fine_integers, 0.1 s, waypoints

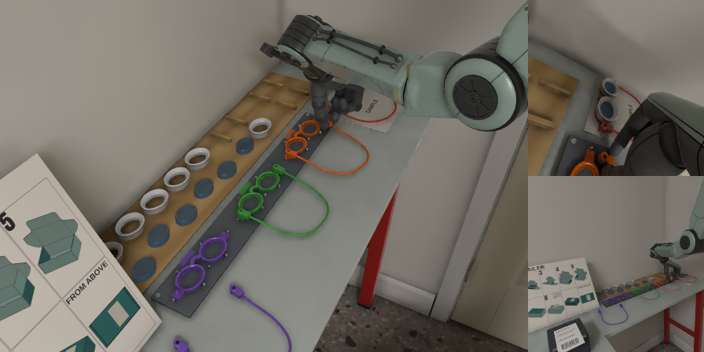R 531 -291 777, 0 0 -100, -30 -95 0, 6, tips 19 38 148, 21 74 150, 8 52 90, -13 48 80. Base. Camera 218 587 1428, 36 -66 -66, -88 -47 0
53061,-29076,77732,-31031,4774,-21,569,1927,3827,14830,2112,7383,14991,797,5229,8967,-1326,4811,7974,0,0,0

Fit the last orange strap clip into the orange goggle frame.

53060,-29081,77708,-31126,4692,36,0,1927,4177,14830,2113,7031,14991,818,5200,8840,-1324,4812,7985,-37,0,1
